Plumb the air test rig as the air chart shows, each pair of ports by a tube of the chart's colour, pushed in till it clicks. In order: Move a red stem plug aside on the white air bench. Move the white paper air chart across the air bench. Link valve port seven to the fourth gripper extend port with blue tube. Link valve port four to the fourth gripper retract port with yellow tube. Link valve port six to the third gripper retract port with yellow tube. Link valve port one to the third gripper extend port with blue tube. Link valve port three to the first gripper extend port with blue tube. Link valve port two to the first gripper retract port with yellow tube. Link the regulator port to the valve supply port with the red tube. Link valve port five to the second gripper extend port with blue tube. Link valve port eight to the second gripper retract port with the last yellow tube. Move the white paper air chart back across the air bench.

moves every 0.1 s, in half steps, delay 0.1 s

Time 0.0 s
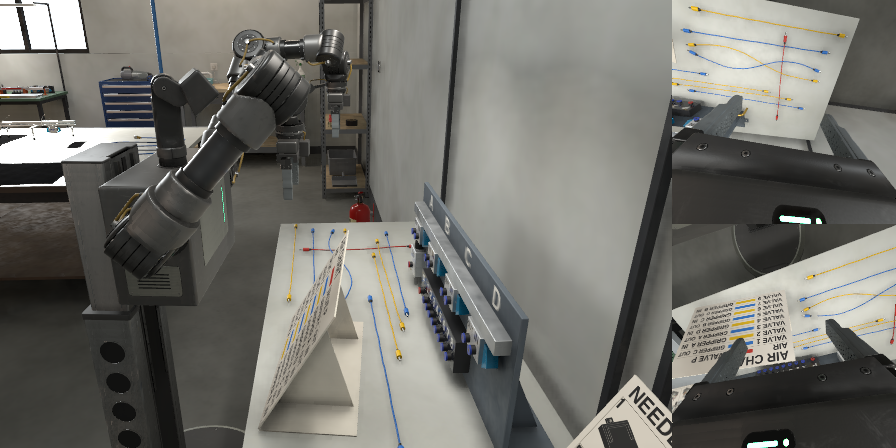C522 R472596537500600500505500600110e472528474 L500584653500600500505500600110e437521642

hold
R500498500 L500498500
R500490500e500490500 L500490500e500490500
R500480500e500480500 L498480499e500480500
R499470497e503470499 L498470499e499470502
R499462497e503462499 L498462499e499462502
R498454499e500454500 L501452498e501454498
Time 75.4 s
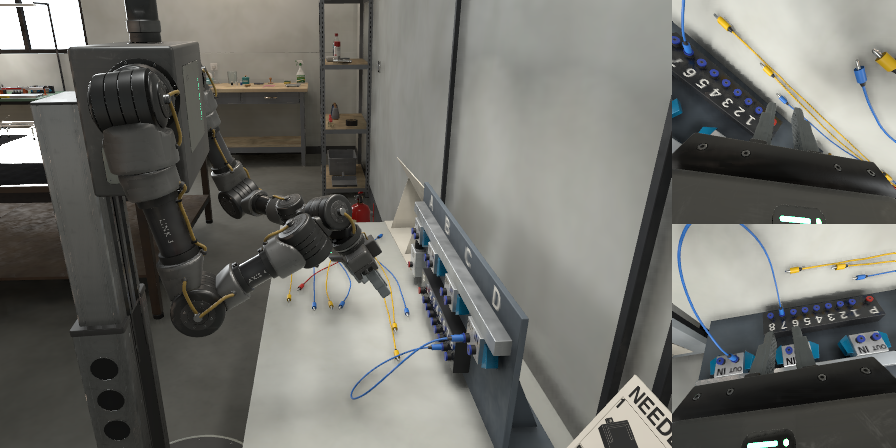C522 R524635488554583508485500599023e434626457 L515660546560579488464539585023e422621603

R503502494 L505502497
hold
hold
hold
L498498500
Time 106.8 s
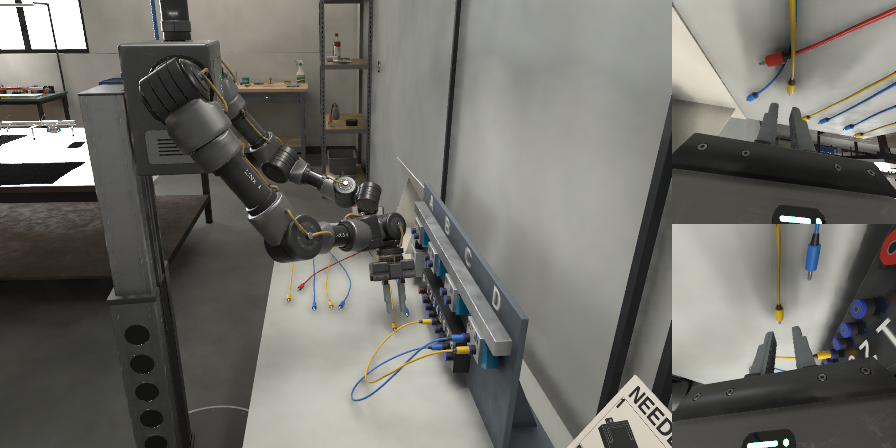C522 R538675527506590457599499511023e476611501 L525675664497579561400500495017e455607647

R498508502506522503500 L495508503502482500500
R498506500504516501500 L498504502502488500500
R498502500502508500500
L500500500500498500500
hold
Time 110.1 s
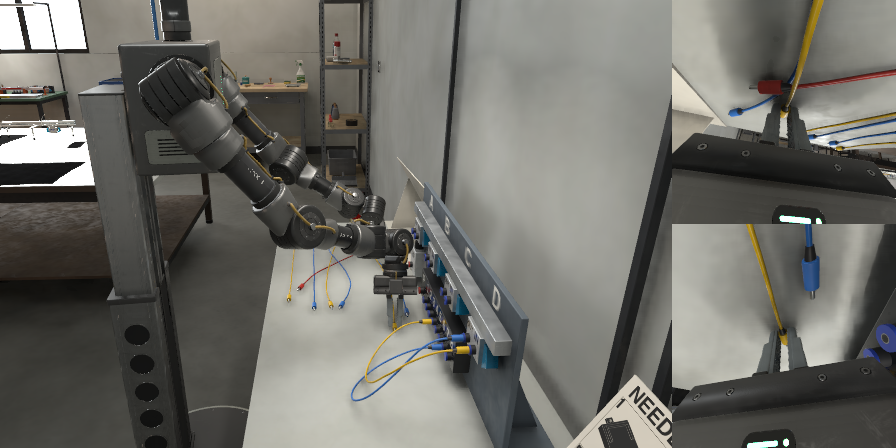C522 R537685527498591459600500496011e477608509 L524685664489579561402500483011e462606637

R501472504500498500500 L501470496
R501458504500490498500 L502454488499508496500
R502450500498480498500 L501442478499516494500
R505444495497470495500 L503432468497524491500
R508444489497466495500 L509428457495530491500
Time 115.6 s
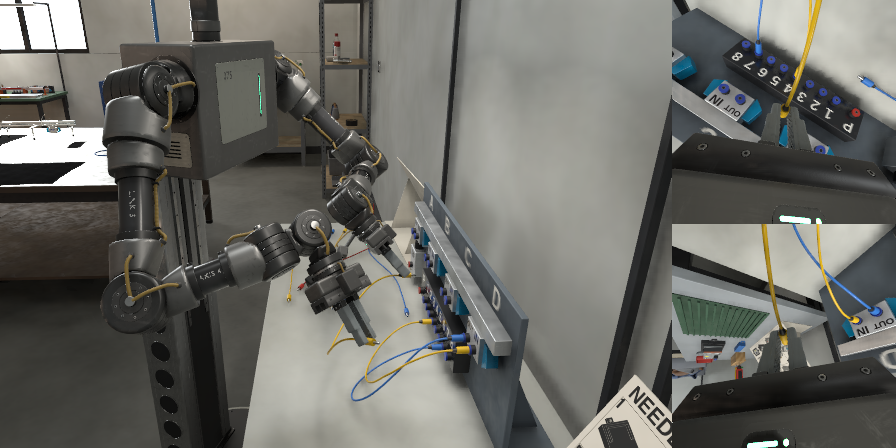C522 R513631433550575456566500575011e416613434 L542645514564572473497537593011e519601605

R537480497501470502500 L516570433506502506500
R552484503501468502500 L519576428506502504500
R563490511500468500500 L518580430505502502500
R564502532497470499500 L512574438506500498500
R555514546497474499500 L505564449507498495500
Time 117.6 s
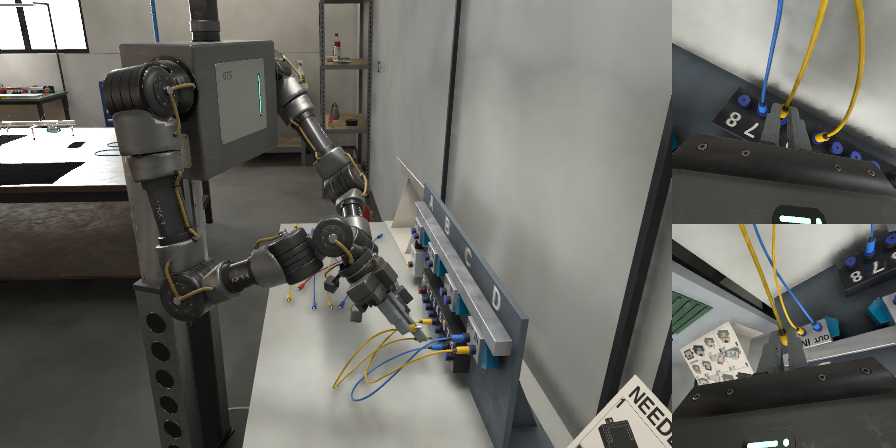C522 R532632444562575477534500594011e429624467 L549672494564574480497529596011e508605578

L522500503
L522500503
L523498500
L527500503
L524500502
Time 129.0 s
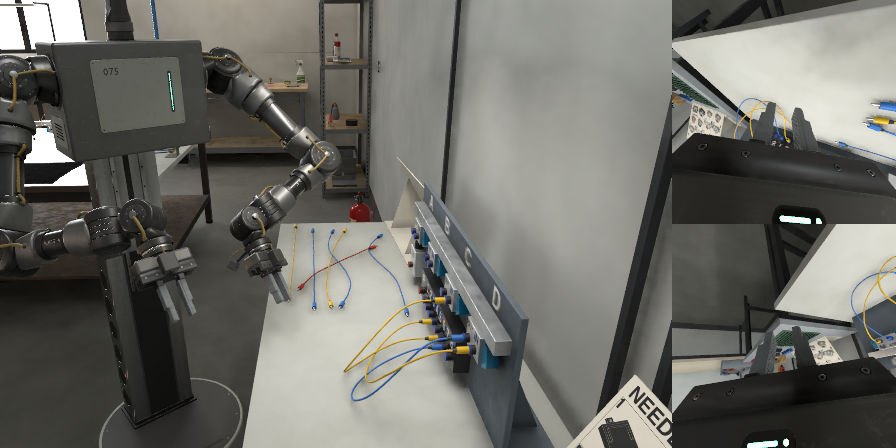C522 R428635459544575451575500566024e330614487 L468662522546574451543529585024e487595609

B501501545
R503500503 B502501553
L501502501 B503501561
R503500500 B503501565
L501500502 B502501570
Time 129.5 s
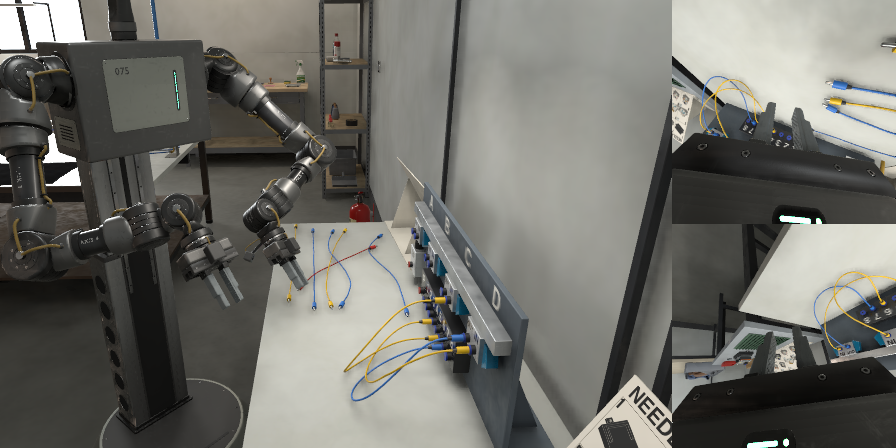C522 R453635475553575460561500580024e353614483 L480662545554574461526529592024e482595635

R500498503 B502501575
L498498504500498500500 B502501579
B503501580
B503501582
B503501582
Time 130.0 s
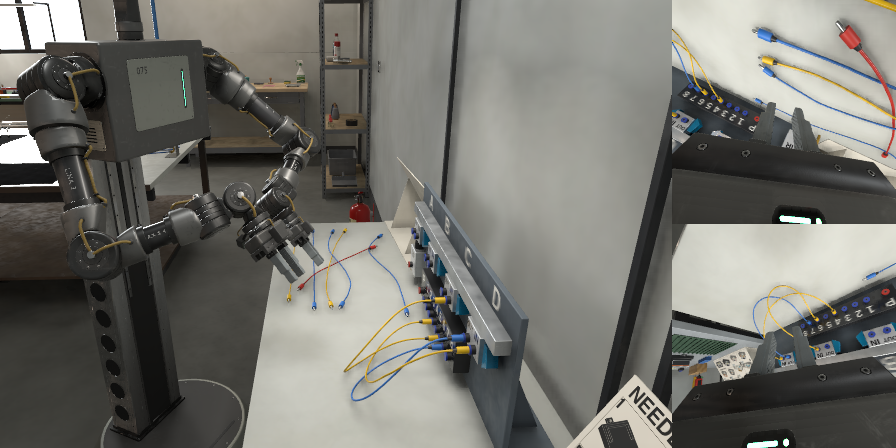C522 R484634506562575477535500594024e387614485 L490662581563574478498529596024e465595668

B502501581
B502501578
B502501574
B502501571
L502500498 B502501566
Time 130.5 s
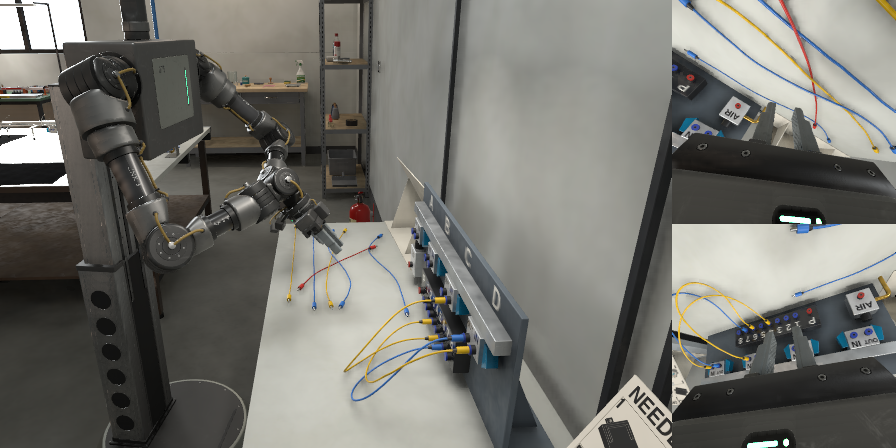C522 R504635546566575496507500600024e417614497 L488662619567574498470529591024e440595694

B501501560
B501501552
B501501545
R498500498 B501501537
L500500498 B500501527
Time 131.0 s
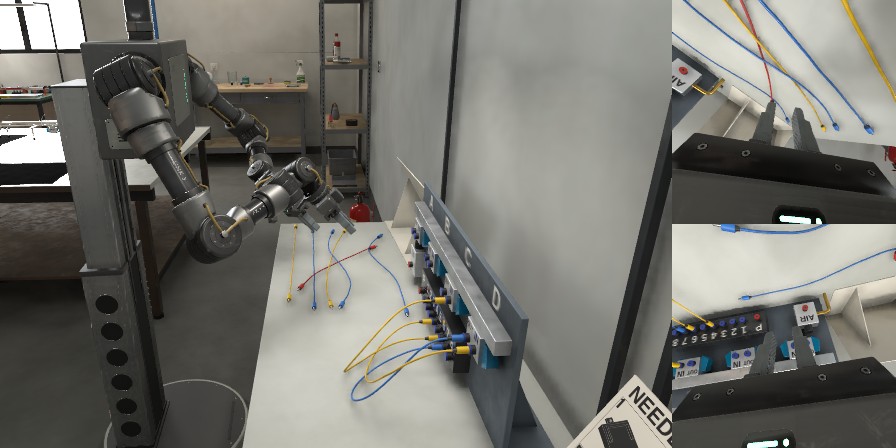C522 R511635575565575509487500599024e434614509 L481662644566574511453529583024e420595707

R501500496 B500501519
B500501509
R499498496 L501498496500502500500
hold
hold
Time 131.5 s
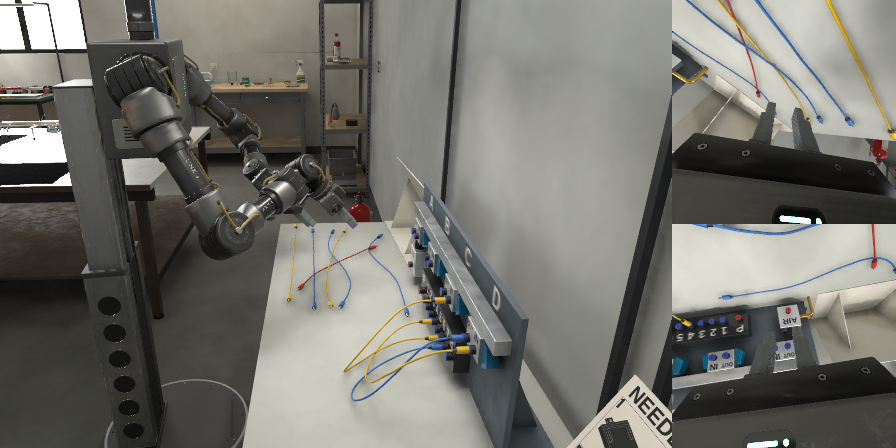C522 R512635581565575512482500598024e436614511 L479662649566574514450530581024e416596709

R500500500
L500500502
hold
hold
hold
R500502498502510502500 L500500502 B500500500
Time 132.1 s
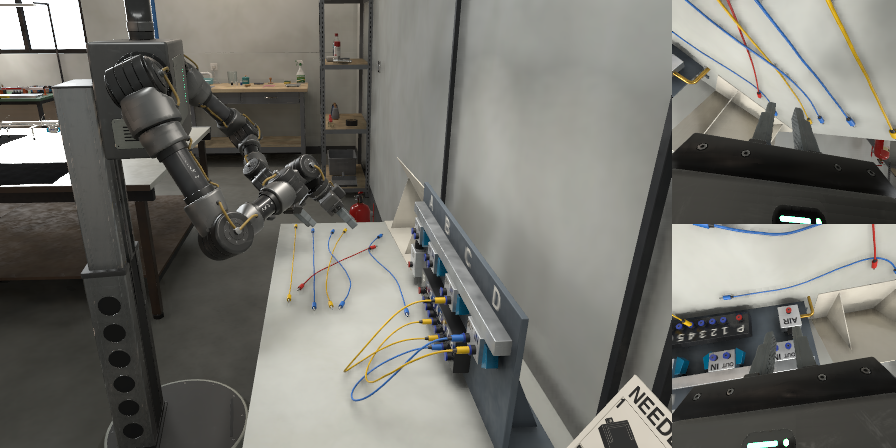C522 R512635581565575512482500598024e436614511 L479662649566574513450530581024e416595709

R499506494504522503500 L501500504500498502500
R499508492504532503500 L504502509500494502500
R500510488503538505500 L508504514501488504500
R498512487505540505500 L511506520501486504500
R496514487505540505500 L511506526501484506500
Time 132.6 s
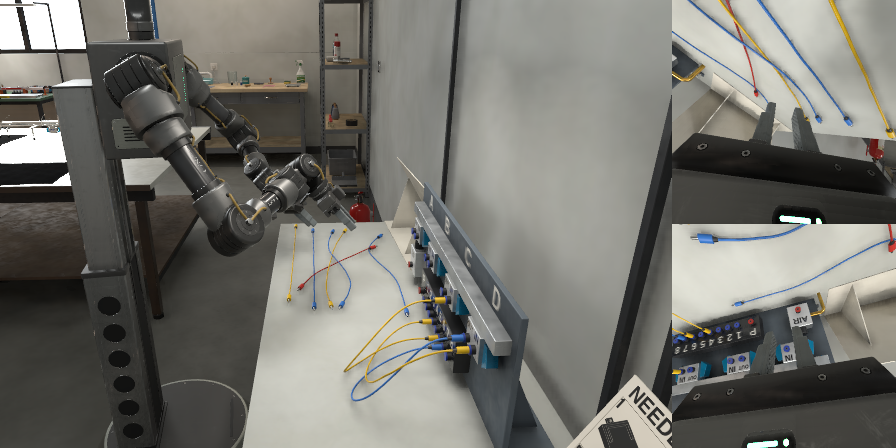C522 R512636580564577499505497600024e445608511 L480662651563576517445528579024e412599708

R497516485505540505500 L512504533501482506500
R497520485505540505500 L516504535501482508500
R495524483505540505500 L518504538501482506500
R495524481505538505500 L519506542503482507500
R496528479505538505500 L521504542503482507500
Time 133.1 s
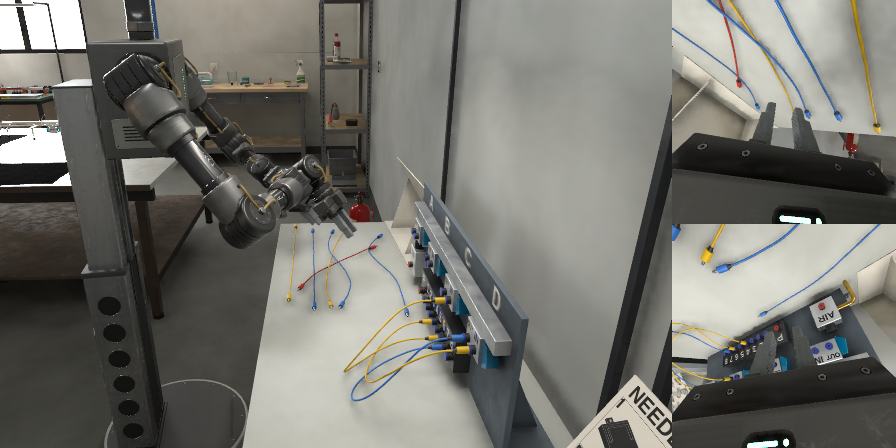C522 R511641576558579482539493592024e449606515 L483664659555579527432524570024e405606704

R496532477505540505500 L520504544503482509500
R494538475505540505500 L520504546501480508500
R493540472505540505500 L520506546501480506500
R491546470505540505500 L522506547501482506500
R490550468505540505500 L522508549503482507500
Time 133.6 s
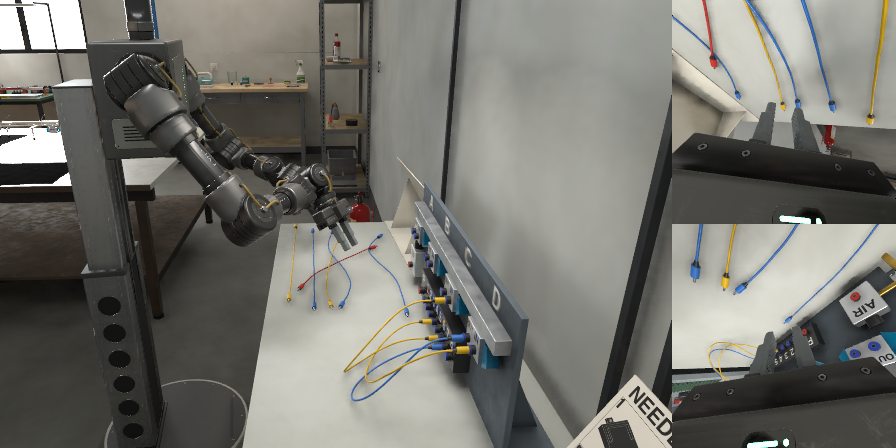C522 R510650569546583468567491573024e448608519 L489665671545582536421518558024e403610698

R490554468505538505500 L522510549503482509500
R490554466505540505500 L520512546503482507500
R489552470505540505500 L517516542501482506500
R490546474505540505500 L515518539501482506500
R490540476506538503500 L512518533501482508500
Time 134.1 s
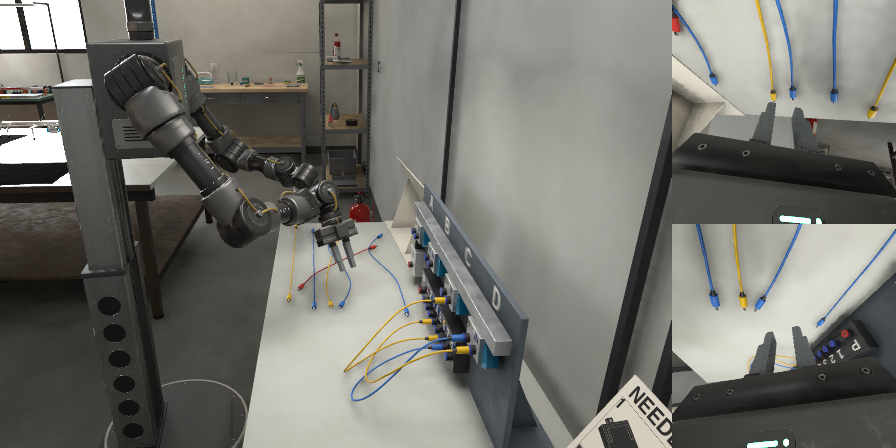C522 R507663561529586459589492546024e444611524 L494668682533584543412512545024e407611693

R489536480506538503500 L509518528501482508500
R491532482505540505500 L506518523501482506500
R492526486505540505500 L505518519503482507500
R492522490503540505500 L503516515503482507500
R493520493503540505500 L502514511501482506500
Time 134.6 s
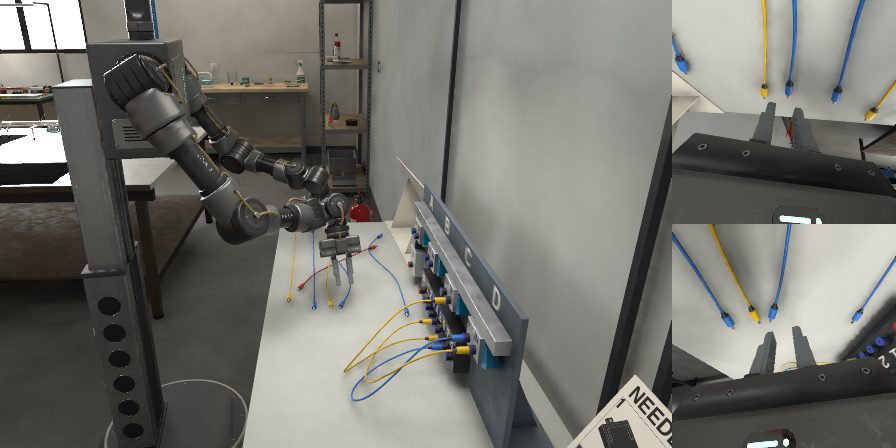C522 R505672557511589456599495513024e443612532 L496673688521585548405506531024e413610687

R493516495505540505500 L499512508501484506500
R493514495506538503500 L497508504501488506500
R492510499506534503500 L497504504501490504500
R494508499504532503500 L498504502500492502500
R496506501504524503500 L498504502500494502500
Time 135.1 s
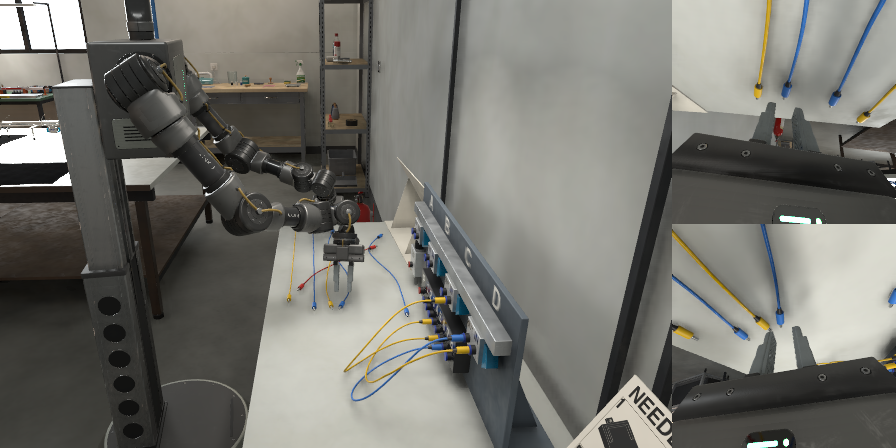C522 R503675556493591459598498480024e445610540 L495675690511586550402501519024e417609683

R498504500502516502500 L498502502500496502500
L500502500
R500500500500504500500
hold
hold
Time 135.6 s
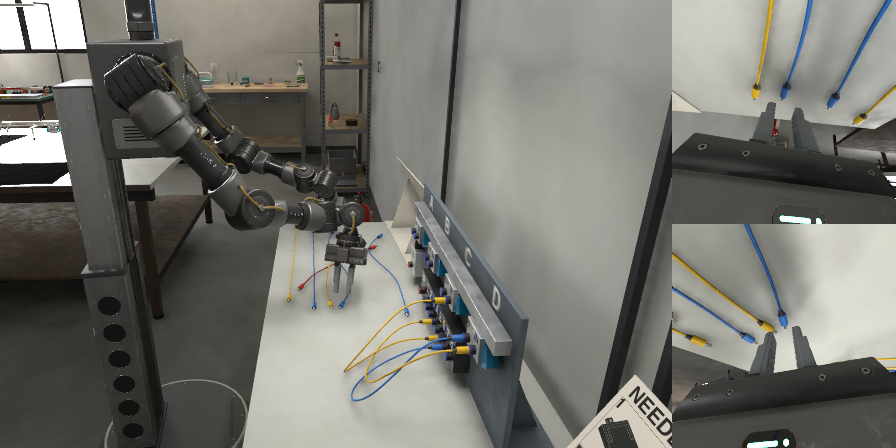C522 R503676556488591461595500470024e445609542 L495676690509586550401500517024e418609682

hold
R500512498 L500512500
R500526498500502500500 L502526498
R500536498 L503534496
R502536500500502500500 L503534496502502500500
R500530500 L502528500
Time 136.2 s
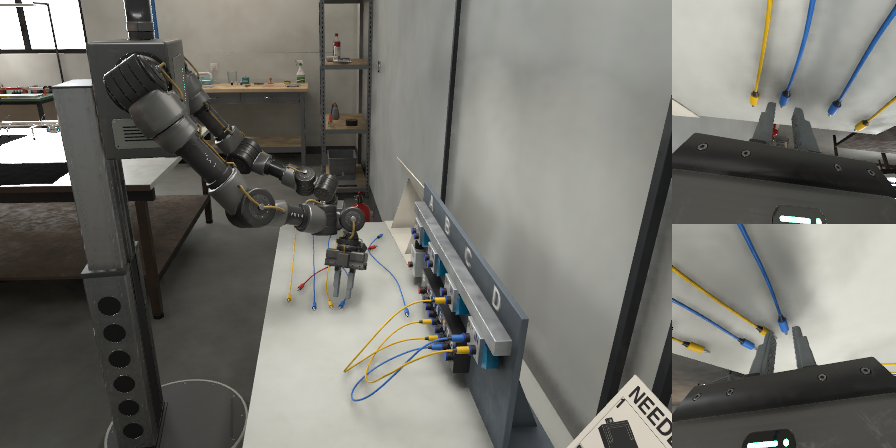C522 R503681556487591461595500469024e446608546 L496681690509586551402500517024e420608679

R500520502 L500520500
R500510500 L498510500
L498504500
hold
hold
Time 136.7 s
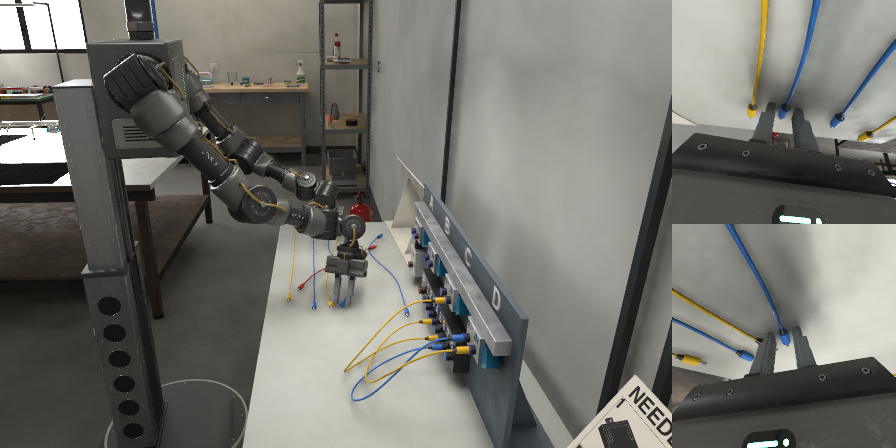C522 R503685556487591461595500468024e446607548 L496685690509585551402500518024e421608678

R500500500500500500476 L500500500500500500476
hold
hold
hold
hold
hold
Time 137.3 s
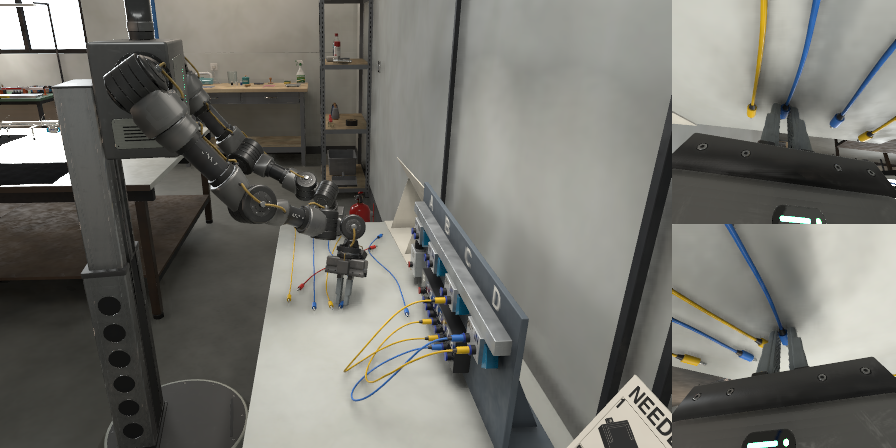C522 R503685556487591461595500468011e446607548 L496685690509585551402500518011e421608678

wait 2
R500486502 L500486498
R502470502500498500500 L499472496
R506456503498490498500 L498460489498504498500
R510450502498480498500 L495454483496510497500
R512450500496470497500 L494444475495516495500
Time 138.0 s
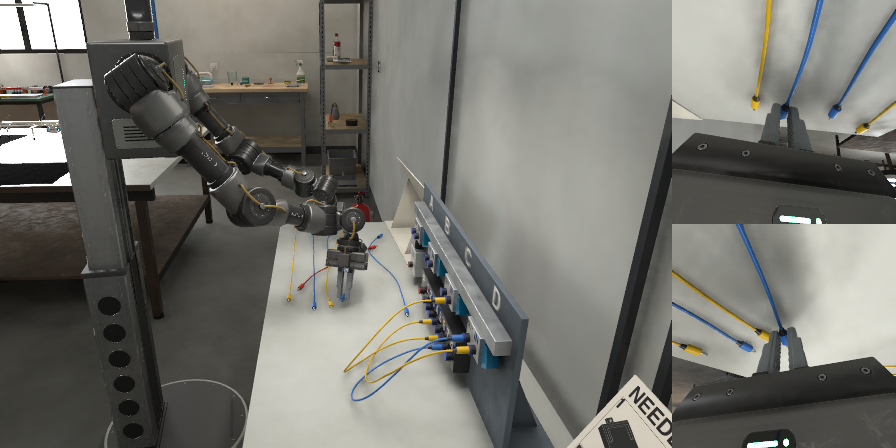C522 R504678556491591460597498475011e445609543 L496678688512586550402501521011e417610682

R515452495496464497500 L496436467493520493500
R516456489494462497500 L497432459491522492500
R517460485494462497500 L497434451491524494500
R513462484494462497500 L494438444493524493500
R509464483496462497500 L491444437493524493500
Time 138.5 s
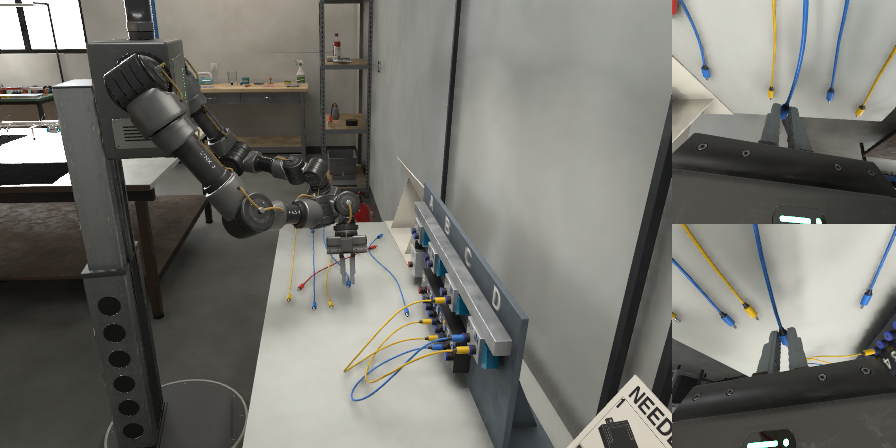C522 R508667554507589456600495507011e446610530 L494662677526588540408509539011e409613686

R507464483494462497500 L488450433491524492500
R506464481494462497500 L486456428491524492500
R504464480494460497500 L483462424493524493500
R500464478492460497500 L482468422493524493500
R498466477492462497500 L480474421493524493500
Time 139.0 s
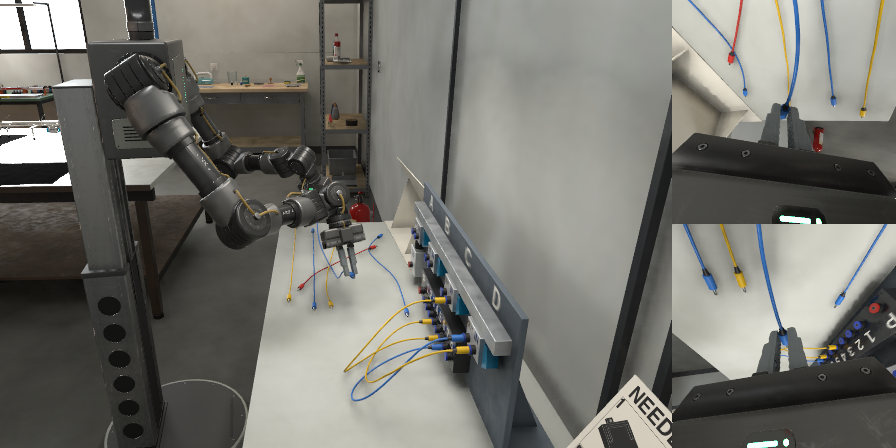C522 R509658549525587457591494540011e445609516 L491651659539588528419518556011e404616683

R498464477492462497500 L478478421493522493500e485512481
R496464479493462495500 L478482419495522493500e489510482
R496462479491462494500 L478486417495522493500
R494464477491462494500 L478490417496522491500
R494462477491462494500e480490442 L478490417494522491500
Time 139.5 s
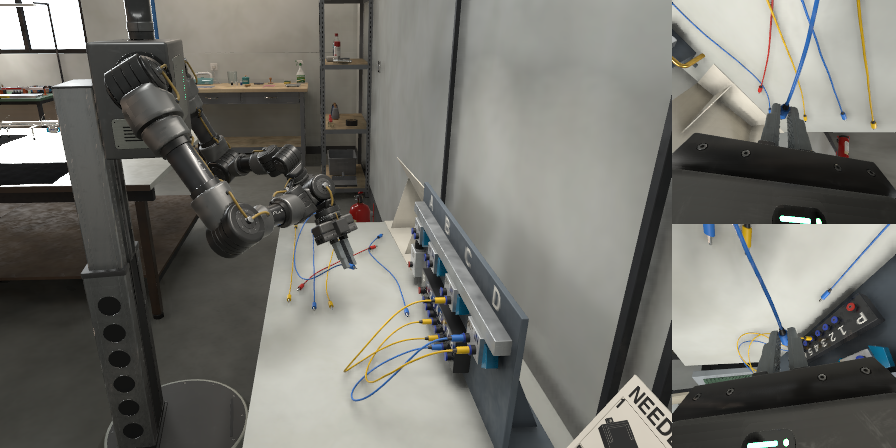C522 R508648544542582462573494568011e443607500 L485647639549586516433526569011e402618680

R494462477491462494500e478490441 L478490417494520491500
R494460477493462495500e480486444 L479490415494520491500
R492460476491462494500e478484441 L481488415496522491500
R494462479491464494500e475486447 L482488420496524491500
R495462481493464495500e472490452 L485486424496522491500
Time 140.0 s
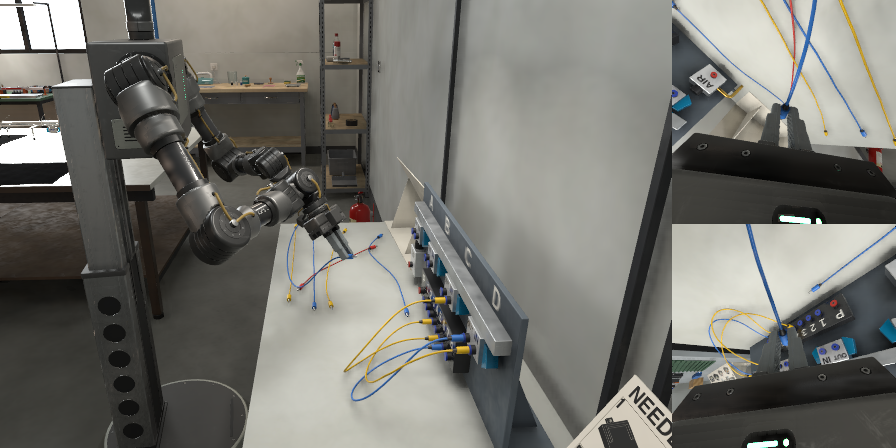C522 R507639538557577473547497588011e438603486 L480644618558582502449534579011e407616680

R497464483493466495500 L485484434495520493500
R496468487494472497500 L489484447495518495500
R500476490494478497500 L490488464495514495500
R499486494498486498500 L495492481
hold
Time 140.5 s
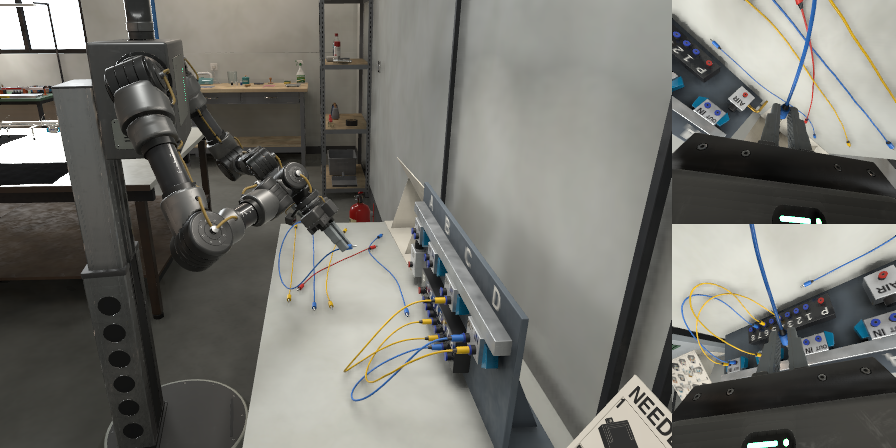C522 R506632535564575483526500597011e430604480 L478641607561579492461539584011e411614679

R502498500500500500500
hold
hold
hold
hold
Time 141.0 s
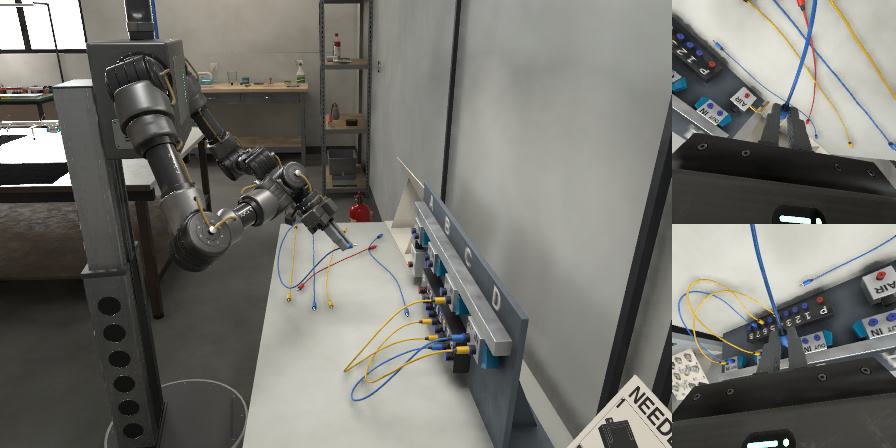C522 R506632535564575483526500597011e430604480 L478641607561579492461539584011e411614679

hold
hold
hold
hold
hold
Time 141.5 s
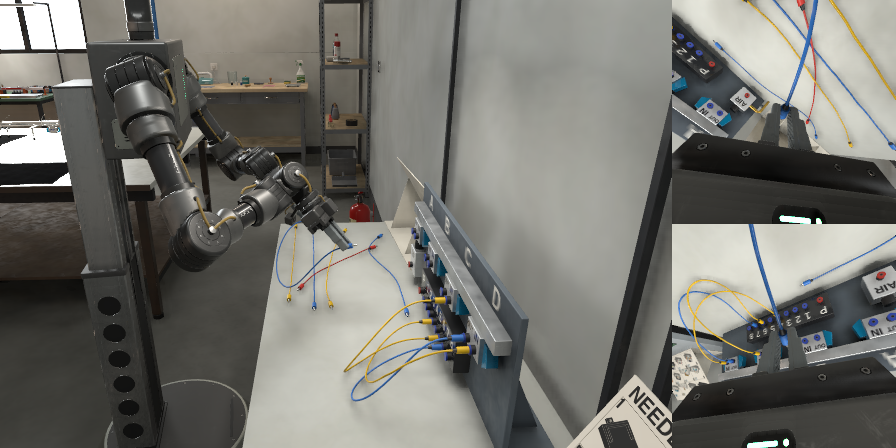C522 R506632535564575483526500597011e430604480 L478641607561579492461539584011e411614679

hold
B505500495
B516500485
B530499472
R508506499 L511504498 B542498461
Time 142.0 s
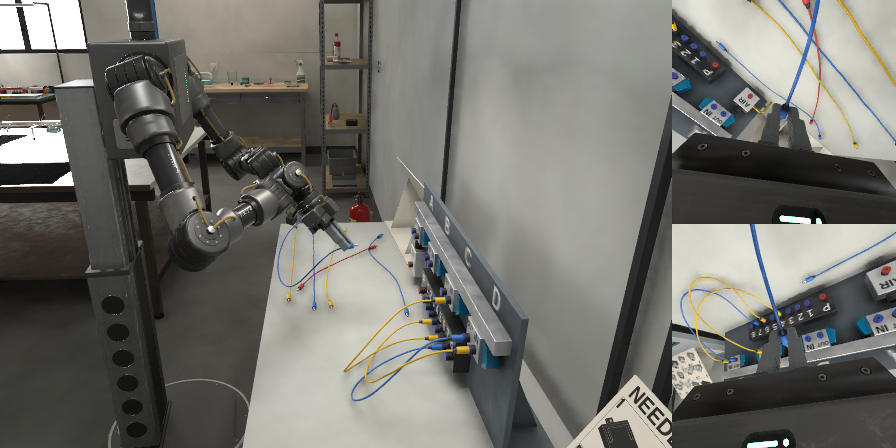C522 R509631531564574480530500596011e432604478 L483640603561578489465539585011e421614678

R508508497 B551498452
B558497447
B563497442
R498500498 L498500498500502500500 B563497442
B561497443
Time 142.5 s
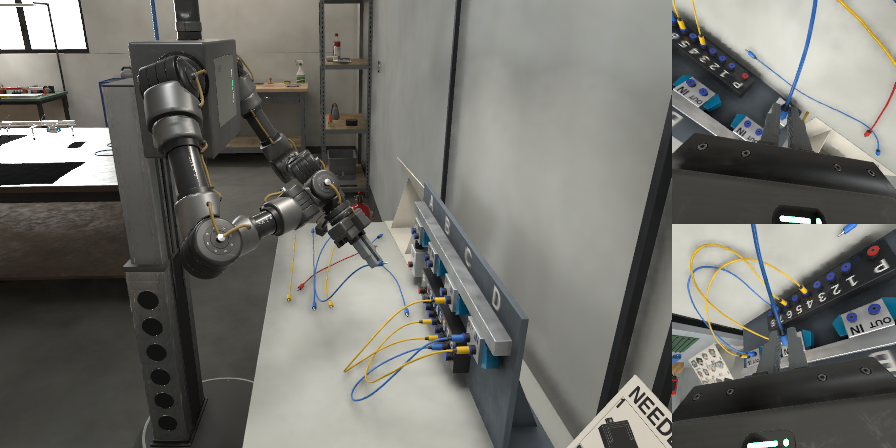C522 R526632505558575468548500588011e439604469 L516641581557579477482539590011e467614667

B557497448
B548498457
R498498500 B536498468
B524499478
L491494504 B511499492
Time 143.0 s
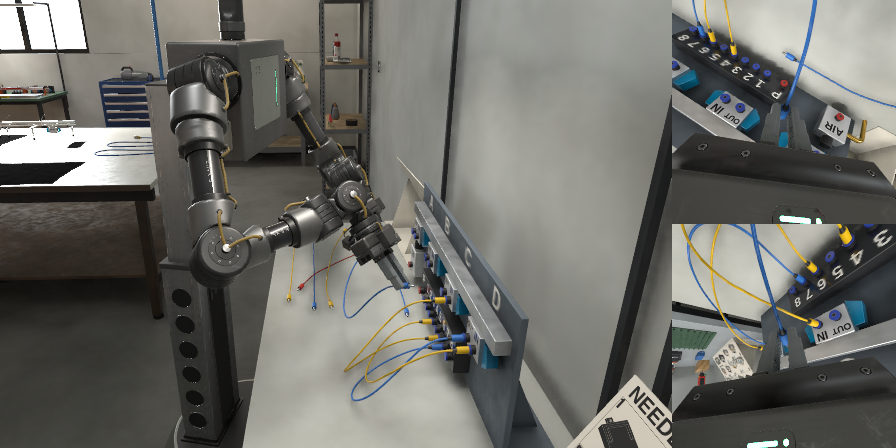C522 R535633483553575460560500580011e443604462 L537641560553579469496539592011e500615653

R493494506 L493494506
hold
hold
L502502500
hold
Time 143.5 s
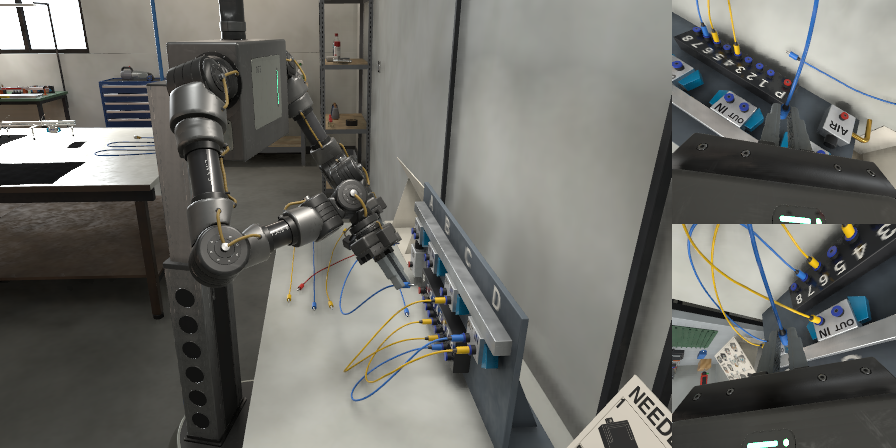C522 R535632484553575460560500580011e444604461 L536641561553579469497539592011e501615653

hold
L498498502500498500500
hold
hold
R502500500
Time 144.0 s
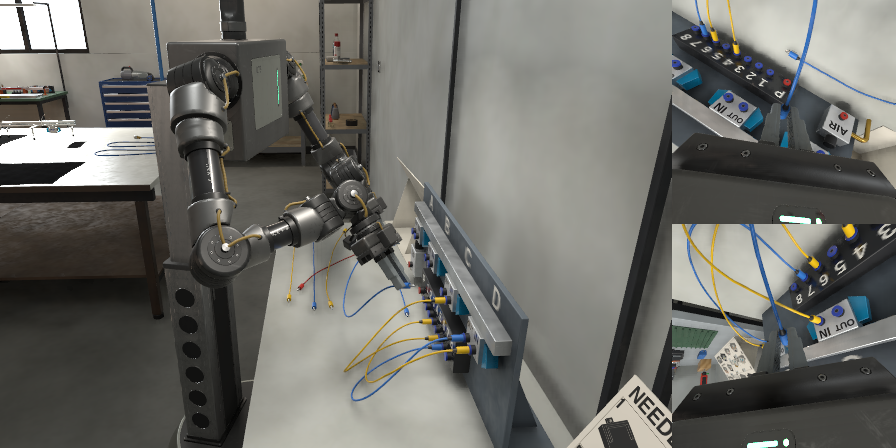C522 R535632484553575460560500580011e444604461 L536641561554579469496539592011e501614653

R500500500 B500500500
hold
hold
hold
hold
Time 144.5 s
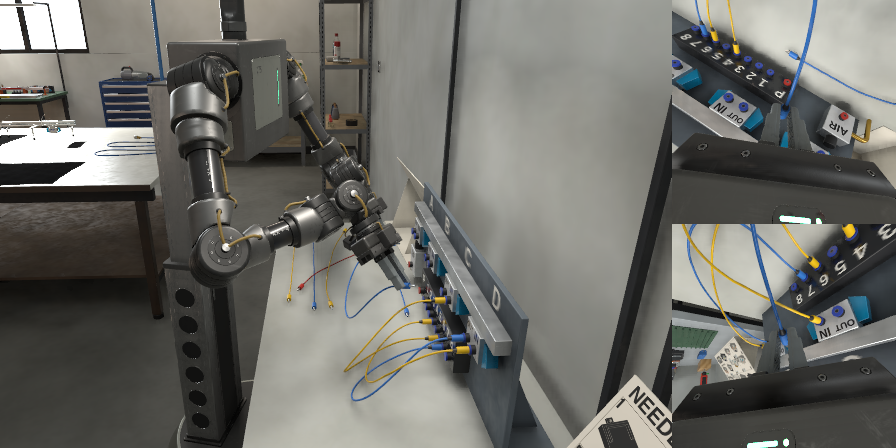C522 R535632484553575460560500580011e444604461 L536641561553579469496539592011e501614653

hold
hold
R500500500
hold
hold
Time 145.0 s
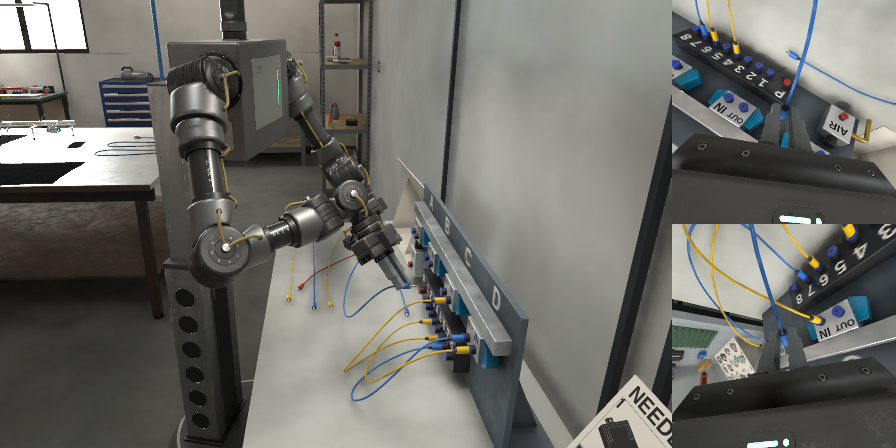C522 R535632484553575460560500580011e444604461 L536641561553579469496539592011e501614653

R502500502499492504500 L506512489498500500500
R505500503498482511500 L513526475496500501500
R507502505497474515500 L520536461494502501500
R511502502495470515500 L525540454494502501500
R514500499494468518500 L524546448494502501500
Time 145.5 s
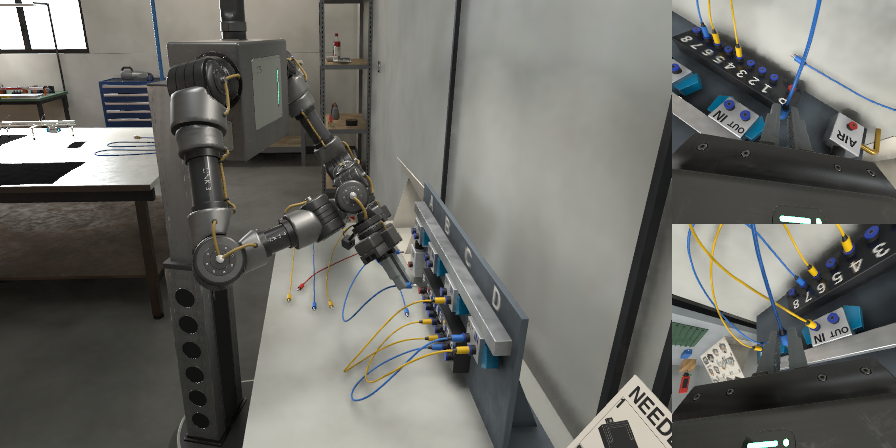C522 R537632485552579467547506588011e440615476 L540647554553578467496542591011e505612649

R515500501494468518500 L523548446492502502500
R518502506494468518500 L519554447492502500500
R519506514494468518500 L514556452492500500500
R523514530496468517500 L507558458492500500500
R526524544496468517500 L503556465492500500500
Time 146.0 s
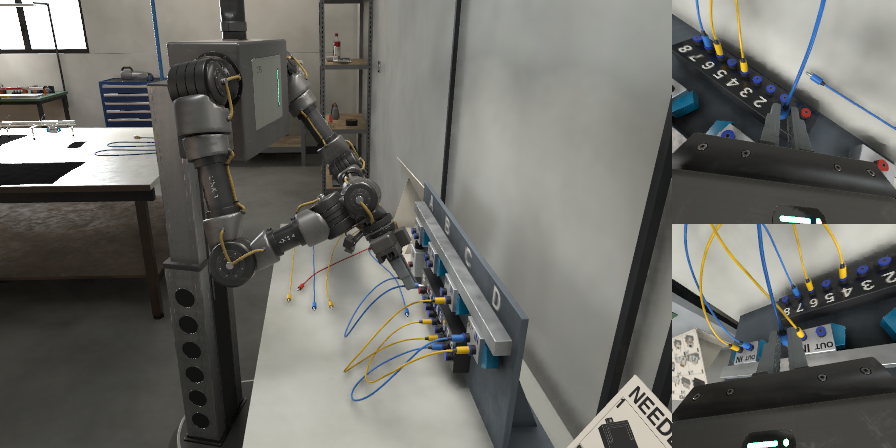C522 R541634487547585478519515597011e446622497 L544661541552576462496547588011e508610639

R528536553495470515500 L502550473493500497500e500496471
R525540552495474513500 L502542481
R518534537498482509500 L503530487
R512524520499488506500 L504520491
R506512507500492502500 L503510495
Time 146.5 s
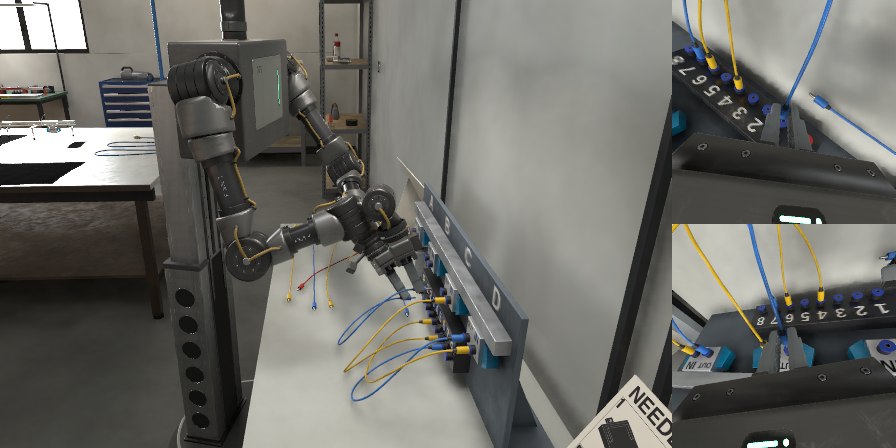C522 R546642497542589484498519598011e452622504 L545670536553574460497550587011e507610633

hold
R498502500
hold
L500500500
hold
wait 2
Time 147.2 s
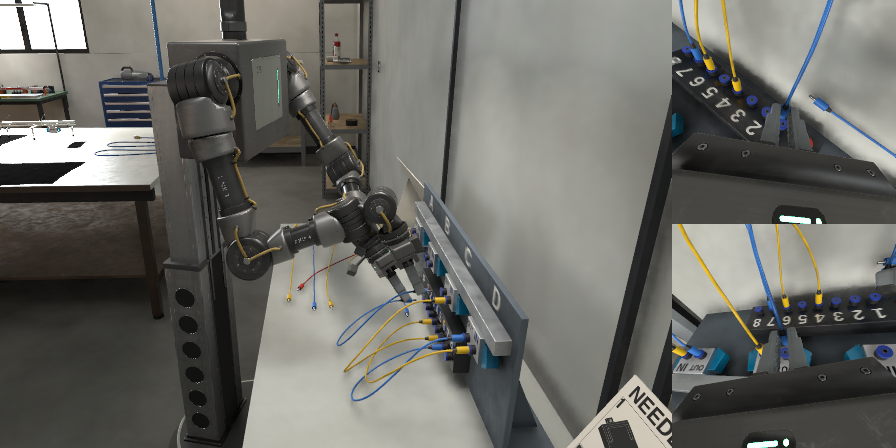C522 R547643497542589484496519598011e451623505 L546671536553574460497550587011e507610633

R507498494498500502500 L506502507498500502500
R514496489499502504500 L513506512498502502500
R520496490 L519506510498502502500
R522498495 L520504506
R520498500 L521500502
R521500502 L521500502
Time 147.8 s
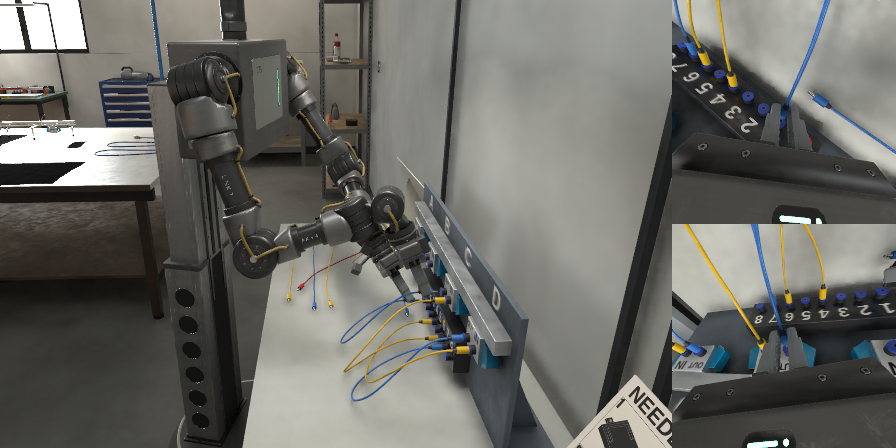C522 R551642496540590484497519598011e457621505 L549672538552575458497550586011e507609634

R523498501 L522498499
R525500501 L527500502
R529500500 L531500501
R531500500 L531500501
R527500500 L531500501
